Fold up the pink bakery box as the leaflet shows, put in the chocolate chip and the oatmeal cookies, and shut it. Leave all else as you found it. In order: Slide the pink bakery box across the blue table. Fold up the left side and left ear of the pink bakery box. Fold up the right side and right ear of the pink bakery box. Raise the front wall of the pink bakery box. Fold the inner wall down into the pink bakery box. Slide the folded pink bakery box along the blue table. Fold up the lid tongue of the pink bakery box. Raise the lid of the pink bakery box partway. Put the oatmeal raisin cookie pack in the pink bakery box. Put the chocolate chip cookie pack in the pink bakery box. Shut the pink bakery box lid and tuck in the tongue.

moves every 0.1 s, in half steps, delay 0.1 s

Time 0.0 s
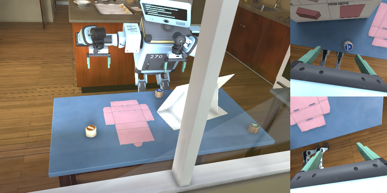C532 R442669596500600500402500478110e405647655 L560671606500600500402500478110e627649626

hold
B500499500
B499497500
B499494500
B498491500
B497488501
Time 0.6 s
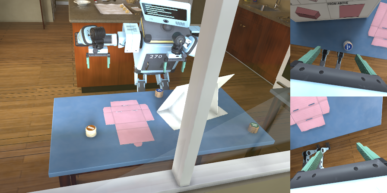C532 R441669596500600500402500478110e403647655 L559671606500600500402500478110e626649626

B497485501
B497482501
B496479501
B495476501
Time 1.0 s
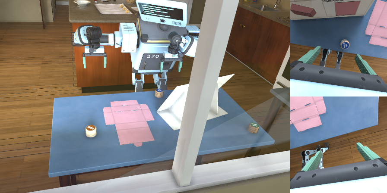C532 R436669596500600500402500478110e397647655 L554671606500600500402500478110e620649626

B494474501
B494472501
B494470501
B494468501
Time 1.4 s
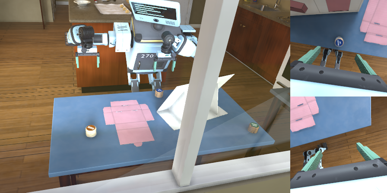C532 R425669595500600500403500478110e386647654 L543671606500600500403500478110e609649626

B493466501
B492464501
B492463502
B492462502
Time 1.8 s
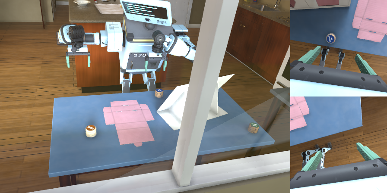C532 R409669595500600500403500477110e371647654 L527671605500600500403500477110e594649626

B492461501
B492460501
B492460502
B492460502
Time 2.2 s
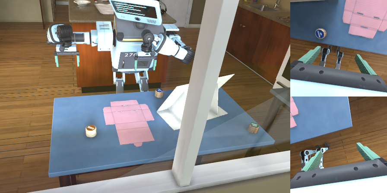C532 R393669594500600500403500477110e355647652 L511671605500600500403500477110e577649626

B492460501
B492460501
B492461502
B492462502
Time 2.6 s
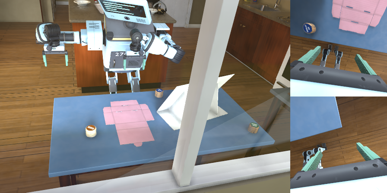C532 R376669593500600500403500477110e337647651 L494671604500600500403500477110e560649626

B492463501
B492464501
B493465502
B493466502
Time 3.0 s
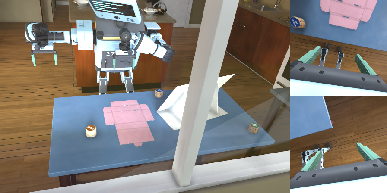C532 R360669592500600500403500476110e321647650 L478671604500600500403500476110e544649626

B494469501
B494471501
B494473501
B495475501
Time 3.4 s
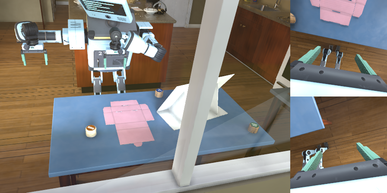C532 R346669591500600500403500476110e308647649 L464671604500600500403500476110e531649625

B496478501
B496481501
B496483500
B497486500
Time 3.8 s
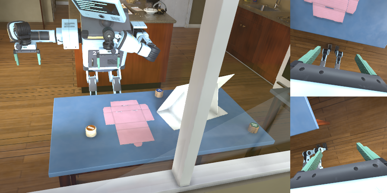C532 R337669590500600500403500475110e298647648 L455671603500600500403500475110e521649625

B498489500
B498492501
B499495501
hold
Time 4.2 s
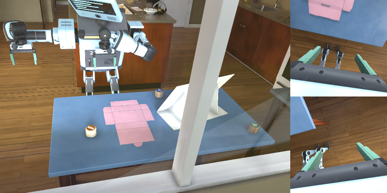C532 R332669590500600500403500475110e293647648 L450671603500600500403500475110e516649625

hold
hold
hold
hold
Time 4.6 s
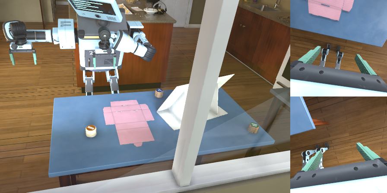C532 R331669590500600500403500475110e292647648 L449671603500600500403500475110e516649625

L505506503498506501496
L510510508495514503490e525496508
L515514510495518503500e538488513
L516512512495520503494e537482513
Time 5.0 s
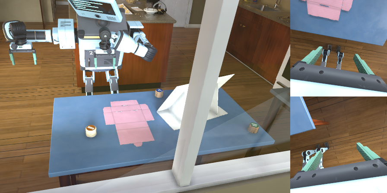C532 R331669590500600500403500475110e292647648 L450673604499600498402499480100e518649626

L516516512493522504500e541484516
L516516512491522504493e542484518
L518520514493524504500e542486520
L520520513493526506493e545488523
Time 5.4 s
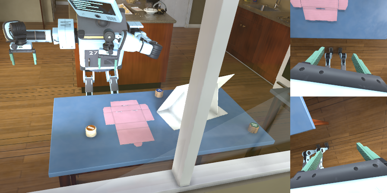C532 R331669590500600500403500475110e292647648 L454676606496600493400495496087e527646629

L522520513493526506500e541500522
L520520513491526506492e541514522
L521520515491528504500e537522521
L522520515491530504491e540526525
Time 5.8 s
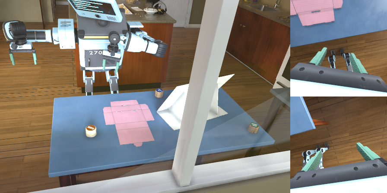C532 R331669590500600500403500475110e292647648 L458680609490599489402491516072e536646634

L523520517491530506500e541526529
L523522517489530507492
L523522517489530505500
L521522517489532505492
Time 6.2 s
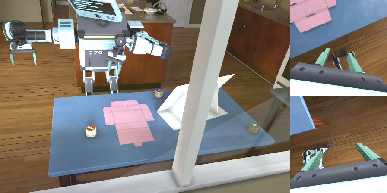C532 R331669590500600500403500475110e292647648 L462684612484598485407490535056e545651640

L524524519491532506500
L524526521491530506491
L524524519489530505500
L522522519489530505492
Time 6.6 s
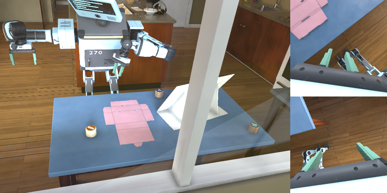C532 R331669590500600500403500475110e292647648 L468690616474595482420489559038e553657648

L521522517491530506500
L524522519491530506493
L524522519491530504500
L521520517491528504493
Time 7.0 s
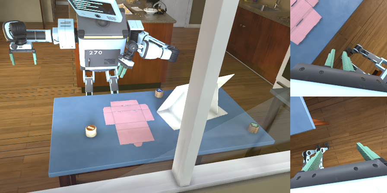C532 R331669590500600500403500475110e292647648 L473695620466592482436491576023e561662658

L519518516491526504500
L519518516491526506494
L519518516493524506500
L519518516493524504497
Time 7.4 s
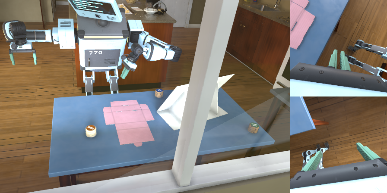C532 R331669590500600500403500475110e292647648 L477699624459590483453495588010e566665668

L516516514493522504500
L516514512493520504495
L513512511495518503500
L511510512497516503500
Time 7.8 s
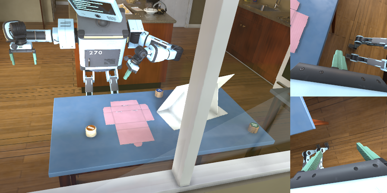C532 R331669590500600500403500475110e292647648 L481702627454587486468498595000e570666676

L508506506496508501500
L502502501498502501500
hold
hold
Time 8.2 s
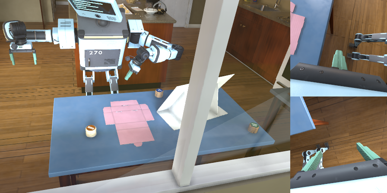C532 R331669590500600500403500475110e292647648 L482703628451586487475500597000e571666680

hold
R499502498499500498500
R501506496498500494500
R500510492497500490500
R501514489496498486500
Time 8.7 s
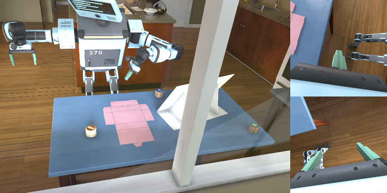C532 R331670589502600500403502475110e292648648 L483704628452587487475500597000e571666680

R502518485493498483500
R503522481492498479500e501540504
R506528476492496477500e503552503 Le502494499
R513530470489496474500e506558500
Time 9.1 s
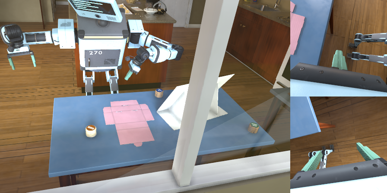C532 R332674585516599495405514473110e292654649 L482704628452587487475500597000e571667680

R518532466486494471500e510562499
R527536460486492469500e514566496
R535536453483492467500e520572491
R546536447481490466500e528576482
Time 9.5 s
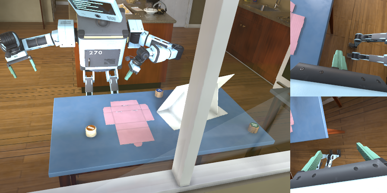C532 R336681577538592487411532466110e294667649 L482704628452587487475500597000e571666680

R557532442480488462500e537578476
R572528436478488462500e546576469
R589524431474486463500e556574461
R605516429472484464500e564570454
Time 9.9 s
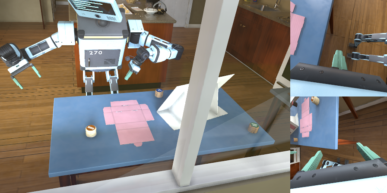C532 R350688564562575478426547452110e301683643 L482703628452587487475500597000e571666680

R622510429472482464500e576564445
R637510431475480467500
R650518442481476476500
R654530457490472484500
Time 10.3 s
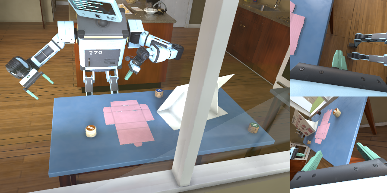C532 R373690551580555476444552435110e317696631 L482703628452587487475500597000e571666680

R654538474496470493500e592512434
R654544488499468502500e589498437
R653542501498466507500e588488442
R650538512496464509500e591482443
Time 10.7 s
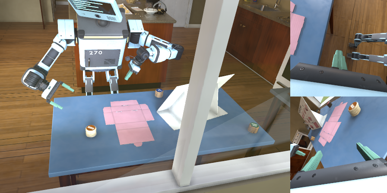C532 R410699544587550495466552421110e337699617 L482704628452587487475500597000e571666680

R645534518493464514500e592474447
R637530524490464517500e591466451
R627522529489464520500e588458458
R613520530485466521500e585454463
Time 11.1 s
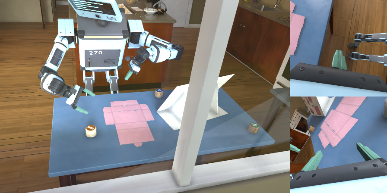C532 R441705548579559516484545412110e357694605 L482704628452587487475500597000e571666680

R601518529483468523500e581450470
R588516527481470524500e579448477
R575512524479472524500e574446481
R562508517477474525500e569444486
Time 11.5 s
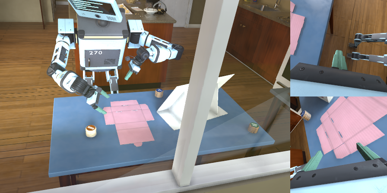C532 R462709554563573525500532405110e375683598 L482704628452587487475500597000e571666680

R551506512477476523500e564448491
R541502508477478523500e559452497
R532498502479482522500e552454501
R524496498478484520500e546458502
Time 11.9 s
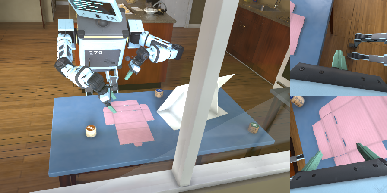C532 R472710556545587521513517402110e389672596 L482704628452587487475500597000e571666680

R517494493480486518500e540460502
R513492493484488517500e535462505
R510492491485492514500e531472506
R509492494487492512500e522474507
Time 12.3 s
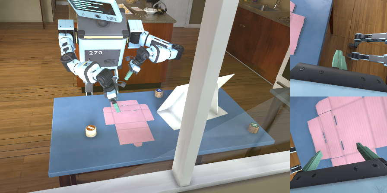C532 R476709555531594513521506402110e398663597 L482704628452587487475500597000e571666680

R505492495490494509500e516484506
R502492493491496506500e511488503
Re506492500
hold
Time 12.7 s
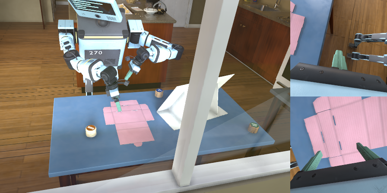C532 R477707553525597507525500403110e402659598 L482704628452587487475500597000e571666680

hold
hold
B504500500
B515500500
B529500500
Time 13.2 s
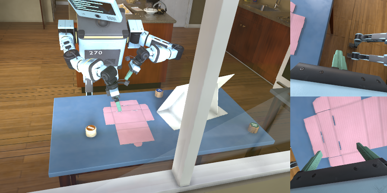C532 R477707553525597506525500403110e403659597 L483703628452587487475501597000e571666679

B536500500
B533500499
B519500499
hold
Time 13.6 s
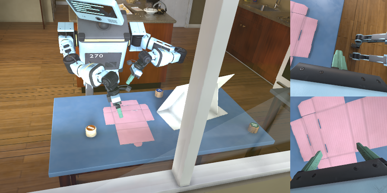C532 R480708538525597507524501403110e406659584 L486704613451587488475500597000e575666666

hold
hold
hold
hold
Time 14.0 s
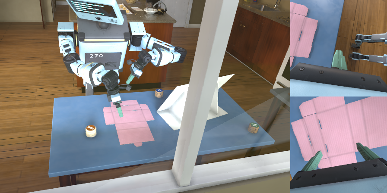C532 R480707539525597507524500403110e406659583 L486703614452587487475500597000e575666665

hold
hold
hold
R501508498500500500485
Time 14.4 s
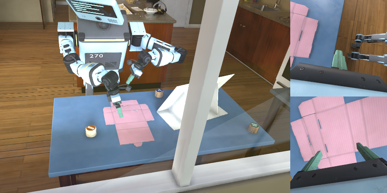C532 R480707539525597507524500403110e406659583 L486704614452587487475500597000e575666665

R505514497500500500465
R508520498
R509522496500500500460
R509524496500500500473
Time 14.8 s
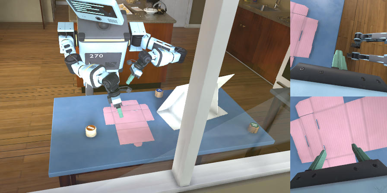C532 R481710538525597507525500403074e408659584 L486704614452587487475500597000e575666665

R509524494500500500473
R509522494
R505518495
hold
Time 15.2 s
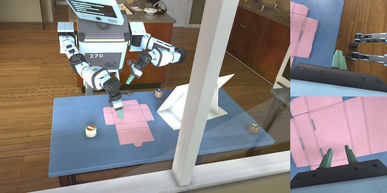C532 R483715537525597507525501403040e414660587 L486704614452587487475500597000e575666665

R502502499
hold
hold
hold
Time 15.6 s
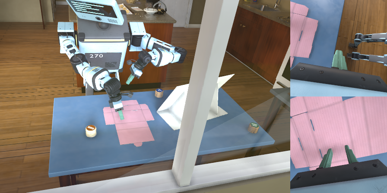C532 R484716537525597507525500403040e415660588 L486704614452587487475500597000e575666665

R500502500
R500504500
R500506500
R498504501
hold
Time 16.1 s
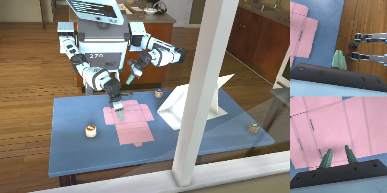C532 R483717537525597507524500403040e415661588 L486704614452587487475500597000e575666665

R498504501
hold
R500504500
R500504500498498501500
